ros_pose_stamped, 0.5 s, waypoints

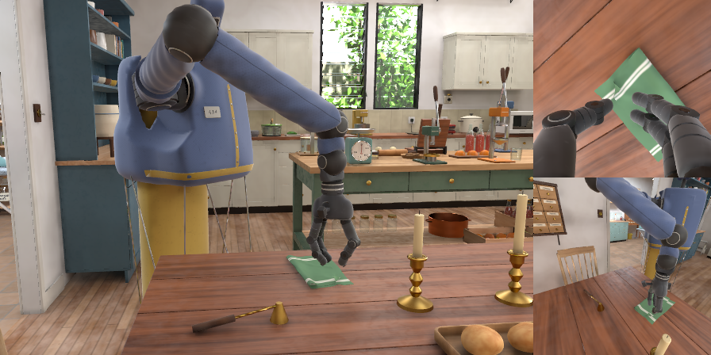R 720 -156 62, 4 0 -100, -99 -10 -4, 28, tips 0 -26 176, 15 24 178, -15 24 178. Camera 1307 -1169 464, -62 77 -16, 78 63 0
pose: {position: {x: 0.7199, y: -0.1557, z: 0.0617}, orientation: {x: -0.740, y: 0.672, z: -0.016, w: 0.014}}
gripper: {position: 0.0276}
thumb: {thumb_x: 0.0000, thumb_y: -0.0258, thumb_z: 0.1765}
index: {index_x: 0.0152, index_y: 0.0244, index_z: 0.1778}
middle: {middle_x: -0.0152, middle_y: 0.0241, middle_z: 0.1780}

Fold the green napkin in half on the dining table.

pose: {position: {x: 0.6414, y: -0.1066, z: 0.0843}, orientation: {x: -0.898, y: 0.439, z: -0.009, w: 0.004}}
gripper: {position: 0.0270}
thumb: {thumb_x: 0.0000, thumb_y: -0.0260, thumb_z: 0.1764}
index: {index_x: 0.0152, index_y: 0.0237, index_z: 0.1779}
middle: {middle_x: -0.0152, middle_y: 0.0248, middle_z: 0.1777}
